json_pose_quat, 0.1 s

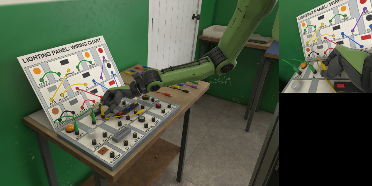R 542 -337 873, 67 40 -62, 51 -86 0, 11, tips 15 29 124, 15 65 125, 6 43 74, -10 40 65. Camera 588 395 1332, -22 -86 -47, -97 25 1
{"arm": {"position": [0.542, -0.337, 0.873], "rotation": [0.117, -0.868, -0.239, -0.419], "gripper": 0.011, "thumb": [0.015, 0.029, 0.124], "index": [0.015, 0.065, 0.125], "middle": [0.006, 0.043, 0.074], "ring": [-0.010, 0.040, 0.065]}}

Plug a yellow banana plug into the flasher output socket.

{"arm": {"position": [0.537, -0.343, 0.885], "rotation": [0.108, -0.862, -0.259, -0.423], "gripper": 0.010, "ring": [-0.010, 0.041, 0.065]}}
